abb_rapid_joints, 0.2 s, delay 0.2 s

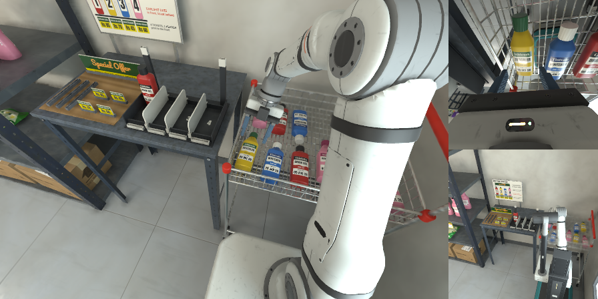R joints -18 23 106 16 70 12, 457 192 902, -37 16 -92, -6 -99 -14, 67. Torso joints 389. Base. Camera -4 170 1413, 59 16 -79, 27 -96 0
MoveAbsJ [-18.2,23.3,105.9,16.2,69.6,12.1], vmax, fine, tool0;
g_MoveTo 66.6;
Set_torso [389.3];
Set_base [0.0,0.0,0.0];

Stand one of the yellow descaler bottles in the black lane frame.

MoveAbsJ [-18.4,24.3,106.5,16.3,67.8,11.9], vmax, fine, tool0;
